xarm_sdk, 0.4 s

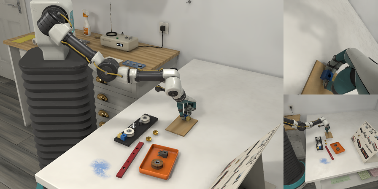R 642 -281 26, 13 -11 -99, 65 76 0, 18, tips 15 28 125, 24 61 125, 6 60 126, -10 40 61, -21 39 55. Base. Camera 364 -1542 825, 4 88 -47, 100 -4 1
arm.set_servo_cartesian([641.7, -280.5, 26.4, -179.9, 9.9, 139.5])
arm.set_gripper_position(156)
arm.move_thumb(15.1, 27.7, 124.5)
arm.move_index(23.6, 60.6, 125.4)
arm.move_middle(5.9, 60.0, 125.6)
arm.move_ring(-9.6, 39.9, 60.7)
arm.move_little(-20.8, 39.3, 54.7)
base.move(0.0, 0.0, 0.0)

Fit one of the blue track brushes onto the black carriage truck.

arm.set_servo_cartesian([641.6, -280.1, 29.3, -179.8, 9.9, 139.6])
arm.set_gripper_position(23)
arm.move_thumb(16.2, 38.3, 121.3)
arm.move_index(22.9, 55.8, 123.7)
arm.move_middle(5.5, 53.6, 123.1)
arm.move_ring(-9.6, 40.9, 57.3)
arm.move_little(-20.9, 40.4, 52.4)
base.move(0.2, -0.1, 0.0)
